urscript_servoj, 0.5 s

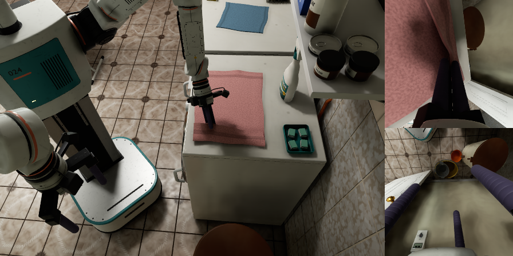R joints 138 26 56 91 101 100 -161, 591 -96 1212, 0 0 -100, 0 100 0, 116. L joints 140 28 -32 131 -78 48 -117, 469 417 893, 60 -22 -77, 57 -55 61, 9. Torso joints 784. Camera 951 -16 1789, -48 33 -81, 64 77 -5
servoj([2.4012, 0.4517, 0.9786, 1.5946, 1.7642, 1.7384, -2.8082]) # right
rq_move(0) # right
servoj([2.4512, 0.4884, -0.5649, 2.2866, -1.3552, 0.8321, -2.0451]) # left
rq_move(236) # left
set_torso([0.784])

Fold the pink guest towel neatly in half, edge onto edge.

servoj([2.4011, 0.4525, 0.9784, 1.5948, 1.7642, 1.7381, -2.8086]) # right
servoj([2.4908, 0.7631, -0.6592, 2.2170, -1.6571, 1.0398, -2.1044]) # left
rq_move(241) # left
